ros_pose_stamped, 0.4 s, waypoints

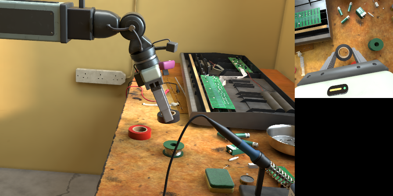R 547 -443 818, 32 -27 -91, -66 -75 -1, 61. Camera -146 -1089 1161, 66 69 -31, 74 -67 6
pose: {position: {x: 0.5470, y: -0.4434, z: 0.8183}, orientation: {x: 0.913, y: -0.348, z: 0.201, w: 0.071}}
gripper: {position: 0.0607}

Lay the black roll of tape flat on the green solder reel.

pose: {position: {x: 0.4799, y: -0.5176, z: 0.8217}, orientation: {x: 0.881, y: -0.415, z: 0.205, w: 0.094}}
gripper: {position: 0.0509}
